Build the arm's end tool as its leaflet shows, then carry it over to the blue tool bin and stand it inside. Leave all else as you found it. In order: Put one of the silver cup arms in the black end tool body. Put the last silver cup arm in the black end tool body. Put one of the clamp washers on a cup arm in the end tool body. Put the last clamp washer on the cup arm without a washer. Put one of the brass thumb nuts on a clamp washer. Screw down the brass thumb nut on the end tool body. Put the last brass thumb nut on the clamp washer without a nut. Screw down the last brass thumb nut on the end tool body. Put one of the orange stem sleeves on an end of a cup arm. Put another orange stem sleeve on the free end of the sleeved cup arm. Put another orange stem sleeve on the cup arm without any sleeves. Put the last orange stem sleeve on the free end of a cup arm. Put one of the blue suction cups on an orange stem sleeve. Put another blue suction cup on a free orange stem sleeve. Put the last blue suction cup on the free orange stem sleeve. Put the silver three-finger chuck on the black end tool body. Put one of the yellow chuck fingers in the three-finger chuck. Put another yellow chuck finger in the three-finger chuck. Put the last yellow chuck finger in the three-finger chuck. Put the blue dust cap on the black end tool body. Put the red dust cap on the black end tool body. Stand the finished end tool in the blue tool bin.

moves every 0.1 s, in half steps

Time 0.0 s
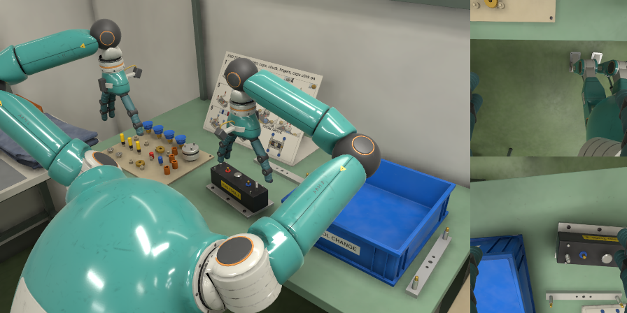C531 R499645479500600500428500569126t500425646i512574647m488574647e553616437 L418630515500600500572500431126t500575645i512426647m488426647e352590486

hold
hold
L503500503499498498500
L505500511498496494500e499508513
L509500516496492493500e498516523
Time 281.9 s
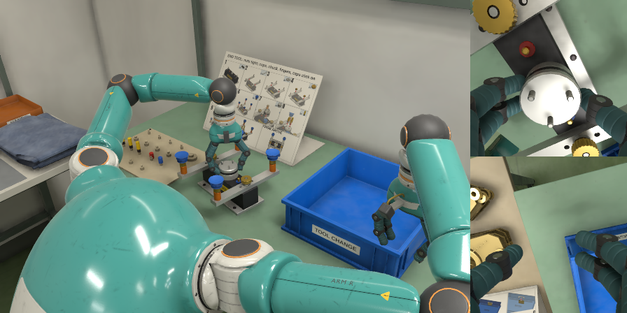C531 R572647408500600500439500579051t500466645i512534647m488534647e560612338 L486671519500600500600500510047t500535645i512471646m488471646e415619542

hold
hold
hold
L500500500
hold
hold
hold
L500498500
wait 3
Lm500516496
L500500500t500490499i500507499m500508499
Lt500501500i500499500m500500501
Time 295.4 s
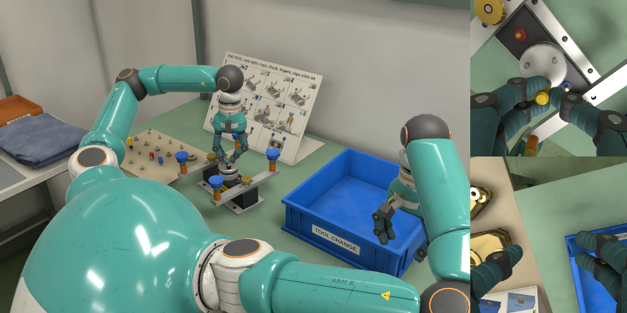C531 R572647408500600500439500579051t500466645i512534647m488534647e560612338 L488661515495600501599505489000t500507644i512490647m488494646e422615541

Lt500508501i500496500m500492501
Lt500509501i500494500m500490501
Lt500509501i500494500m500489501
Lt500504501i500495500m500490502
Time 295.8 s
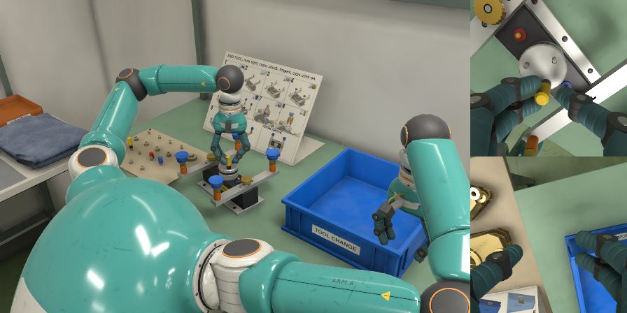C531 R572647408500600500439500579051t500466645i512534647m488534647e560612338 L488661515495600501599505489015t500517645i512484647m488485646e422615541

Li500498500
Li500501500m500500501
Li500501500m500502500
hold
L500492500
L498482501
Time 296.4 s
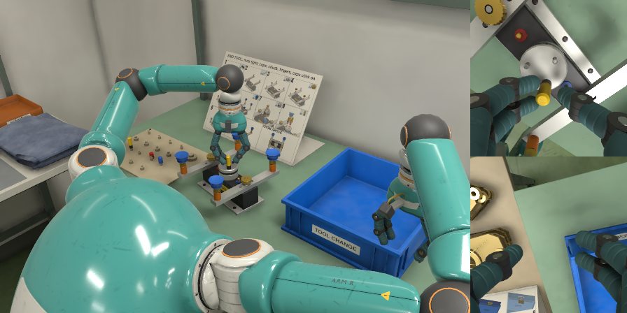C531 R572647408500600500439500579051t500466645i512534647m488534647e560612338 L488661515495600501599505489017t500517646i512484647m488483647e422614541

L485470512498496501500
L463464531498488501500
L439478551500480500500
L421504567500472500500
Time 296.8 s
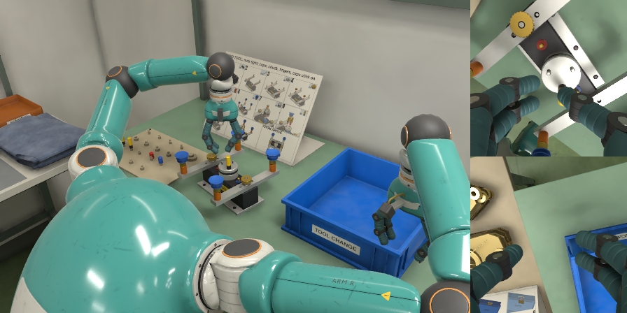C531 R572647408500600500439500579051t500466645i512534647m488534647e560612338 L481654521495600500600505498017t500517646i512484647m488484647e413613541

L413520575499470498500
L409524576501470498500
L408522572502470499500
L409522568500470500500
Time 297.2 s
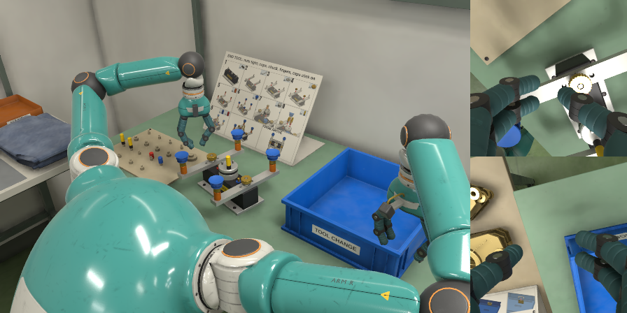C531 R572647408500600500439500579051t500466645i512534647m488534647e560612338 L461659537497600499598503521017t500517646i512484647m488484647e389615538

L410522568500468500500
L411524571500470500500
L412522573502470499500
L410520572502470499500
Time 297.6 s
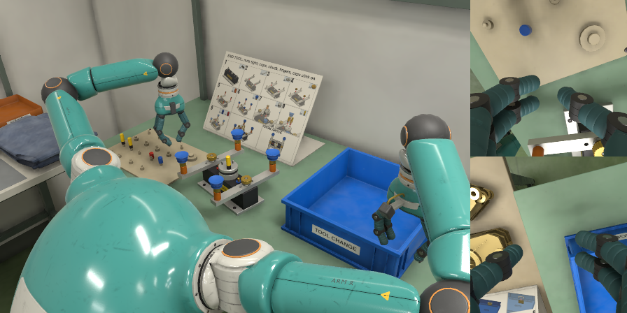C531 R572647408500600500439500579051t500466645i512534647m488534647e560612338 L441664553498600498590503543017t500517646i512484647m488484647e372615530

L408518572502470499500
L406518575502470499500
L408520574502468499500
L412520573502468499500
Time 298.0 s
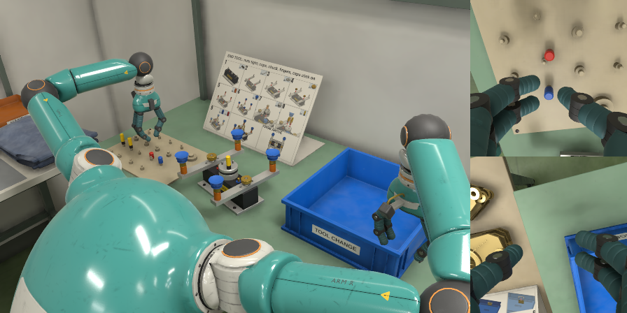C531 R572647408500600500439500579051t500466645i512534647m488534647e560612338 L421668569499600499578502563017t500517646i512484647m488484647e363614523

L413520571502470499500
L415522568502472499500
L432524556502476499500
L453522542502482499500
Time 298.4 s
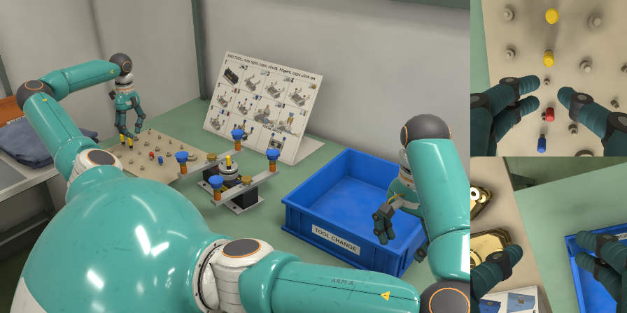C531 R572647408500600500439500579051t500466645i512534647m488534647e560612338 L403673583500600499563501578017t500517646i512484647m488484647e362613522

L476518525501490502500
L492514510501496502500
L498508501
hold
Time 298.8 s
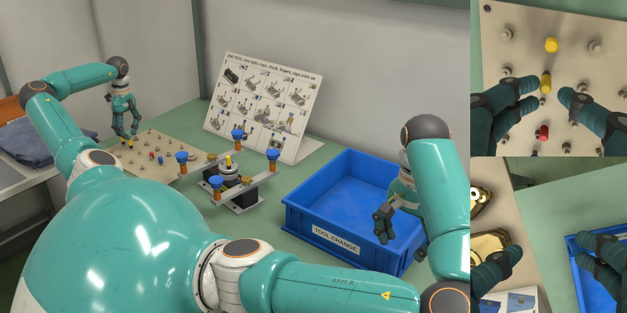C531 R572647408500600500439500579051t500466645i512534647m488534647e560612338 L400676586500600499559501580017t500517646i512484647m488484647e362614523

L500500500
hold
hold
hold
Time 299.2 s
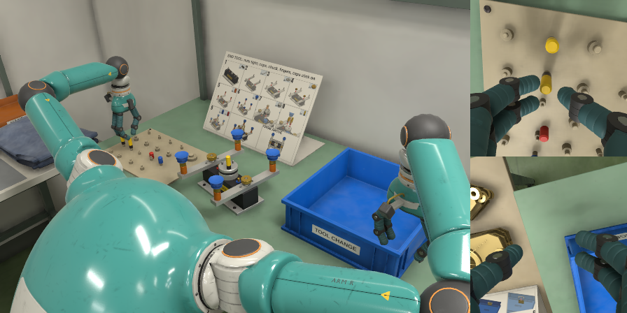C531 R572647408500600500439500579051t500466645i512534647m488534647e560612338 L400676586500600499559501580017t500517646i512484647m488484647e362614523

L501512496502500499500
L502522493
L501522498
L502516501
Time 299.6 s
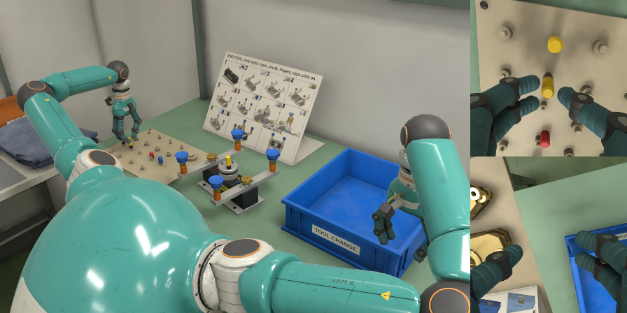C531 R572647408500600500439500579051t500466645i512534647m488534647e560612338 L400680586500600500559500581017t500517646i512484647m488484647e362614522

L502510501
hold
hold
hold
Lt500494500i500505500m500506500
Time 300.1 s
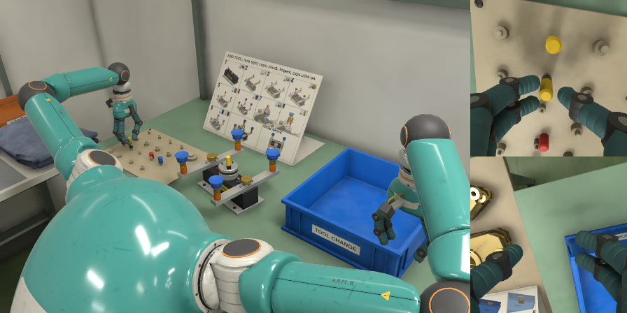C531 R572647408500600500439500579051t500466645i512534647m488534647e560612338 L401681586500600500559500580016t500517646i512484647m488484647e362614522

hold
Lt500494500i500505500m500506500
Lt500494500i500505500m500506500
Lt500499500i500501500m500506500
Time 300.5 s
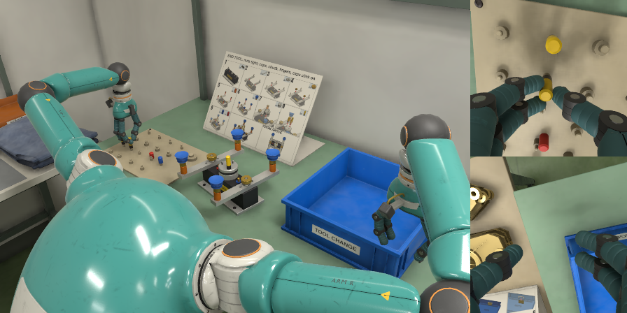C531 R572647408500600500439500579051t500466645i512534647m488534647e560612338 L401681586500600500559500580004t500511647i512488647m488491647e362614522

Lt500497499i500502499m500502499
Lt500494497i500505498m500502498
Lm500502498
Lt500494498i500507498m500502499
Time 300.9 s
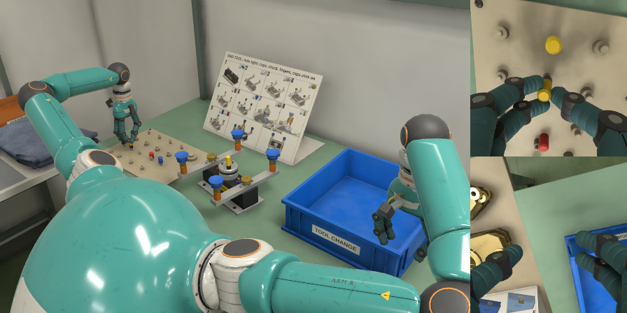C531 R572647408500600500439500579051t500466645i512534647m488534647e560612338 L401681586500600500559500580001t500509645i512487647m488494645e362614522

hold
hold
Li500507497
hold
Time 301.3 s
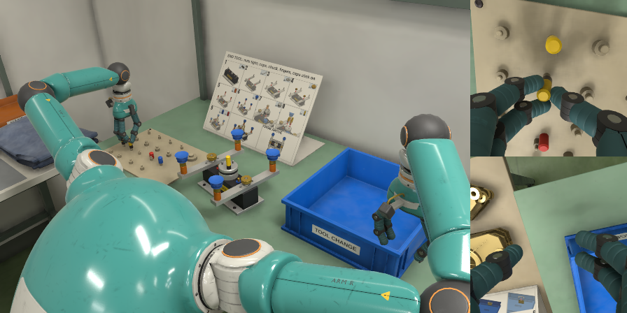C531 R572647408500600500439500579051t500466645i512534647m488534647e560612338 L401681586500600500559500580001t500509646i512487647m488495645e362614522

hold
L500498500
L500494500
L501488498
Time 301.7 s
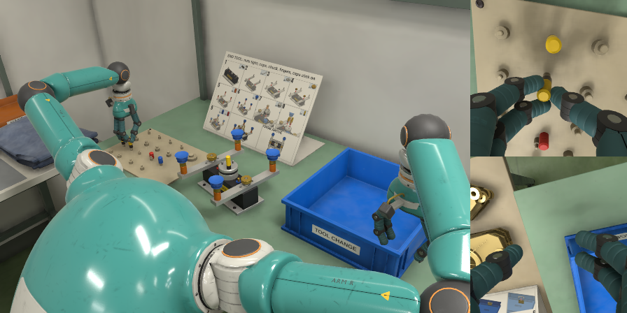C531 R572647408500600500439500579051t500466645i512534647m488534647e560612338 L401680586500600500559500580001t500509646i512487647m488495645e362614522

L507478494500504500500
L524472483500512500500
L549474466500520500500
L567478449498528501500
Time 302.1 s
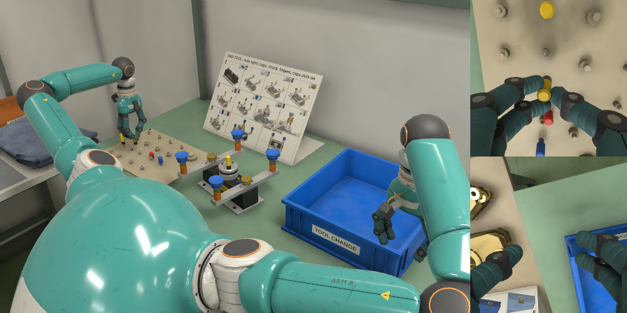C531 R572647408501600500439500579051t500466645i512534647m488534647e560612338 L408675580500600500568500573001t500509646i512487647m488495645e362613522

L581482439498534501500
L586480435498536501500
L589472437498536501500
L587470439498536501500
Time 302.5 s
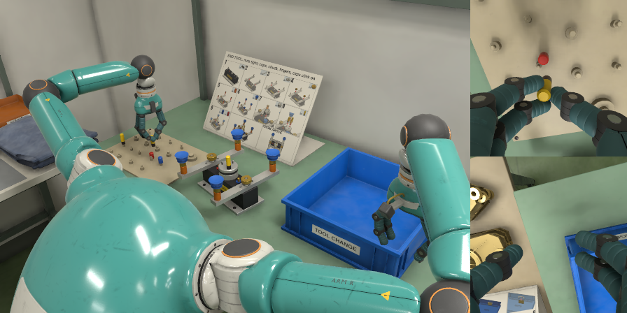C531 R572647408501600500439501579051t500466645i512534647m488534647e560612338 L427669567499600500585501552001t500509646i512487647m488495645e365614525

L589474437498538501500
L589474437498538501500
L589474437499536502500e558510538
L588474435499536502500
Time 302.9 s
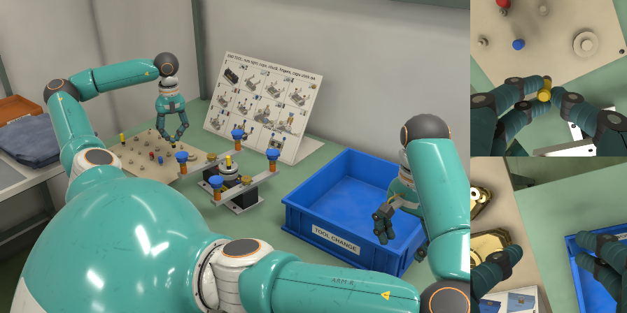C531 R572647408501600500439501579051t500466645i512534647m488534647e560612338 L444664555498600499595502530001t500509646i512487647m488495645e375617532

L586474434498536501500
L584476436498536501500
L585476440500536500500
L590476441500536500500e596500524
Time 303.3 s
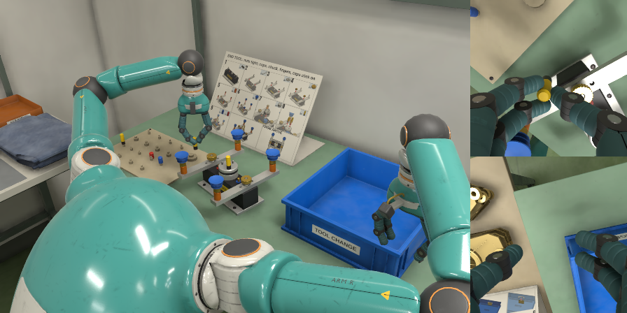C531 R572647408501600500439501579051t500466645i512534647m488534647e560612338 L465658539497600500600503499001t500509646i512487647m488495645e392619540

L591478438498536501500e602492516
L589478437499536502500e601480506
L583478440501534502500e594468495
L571482450500530500500e576468490
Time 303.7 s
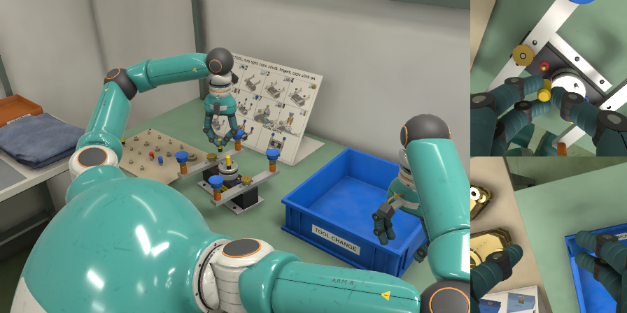C531 R572647408501600500439501579051t500466645i512534647m488534647e560612338 L484653526495600501596505473001t500509646i512487647m488495645e414615541

L554492463500524500500e556482491
L534504479499514498500
L512514493499506498500
L502512499
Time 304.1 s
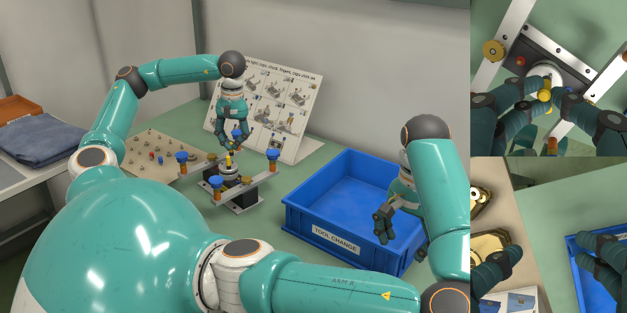C531 R572647408500600500439500579051t500466645i512534647m488534647e560612338 L490654522496600502593505464001t500509646i512487647m488495645e422613540

hold
L500502500
hold
hold
L503504495502500501500
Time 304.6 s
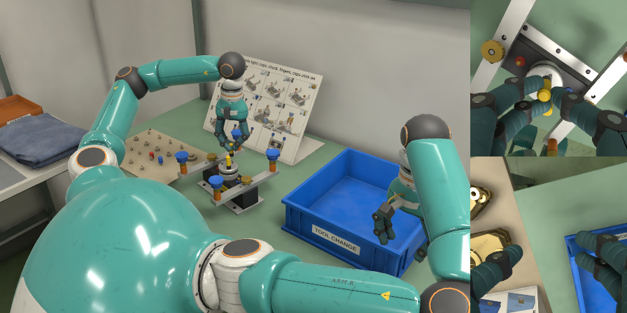C531 R572647408500600500439500579051t500466645i512534647m488534647e560612338 L490655522496600502593505464001t500509646i512487647m488495645e422613540

L506508492
L506512492502500501500
L501514498
L499516498
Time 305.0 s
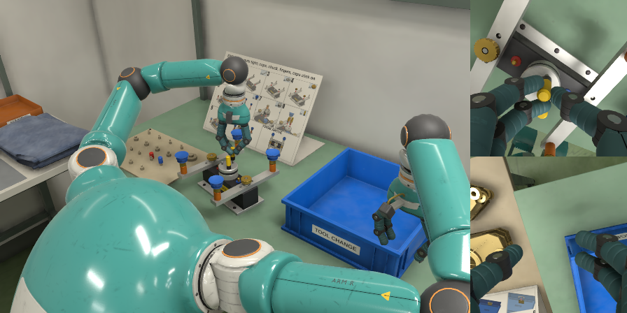C531 R572647408500600500439500579051t500466645i512534647m488534647e560612338 L491658521495600503593506464001t500509646i512487647m488495645e424614540

L499514498
L500508500
L500504500t500497499
Lm500501500
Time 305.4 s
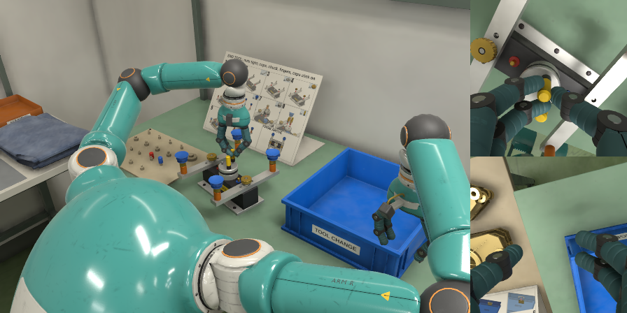C531 R572647408500600500439500579051t500466645i512534647m488534647e560612338 L491659521495600503593506464001t500509646i512488647m488495645e424615541

Lt500496498
Lt500493497
L500506500t500490495i500510497m500504498
L500510500t500488494i500511496m500505497
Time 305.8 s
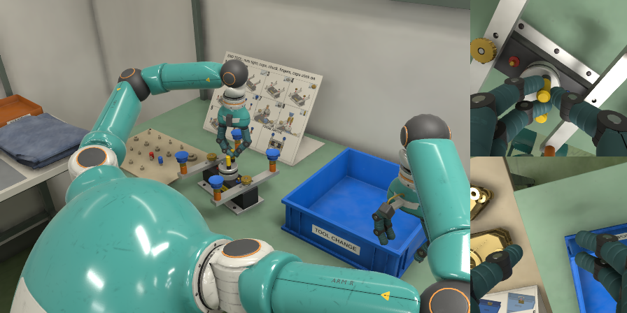C531 R572647408500600500439500579051t500466645i512534647m488534647e560612338 L491659521495600503593506464000t500508645i512488647m488497645e424615541

L500512500
L500512500
L498514501m500503499
L498514501
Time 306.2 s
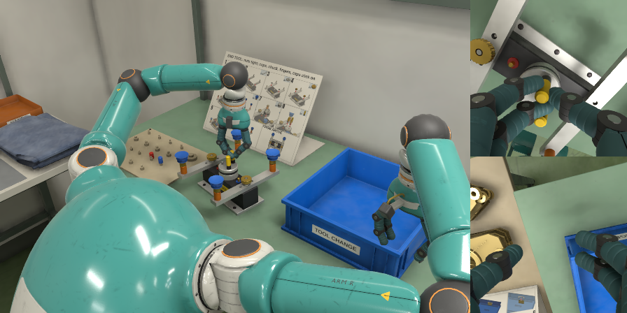C531 R572647408500600500439500579051t500466645i512534647m488534647e560612338 L491661521495600504593506464000t500507644i512487647m488498644e424615541

hold
L500508500
L499510498
L499512498
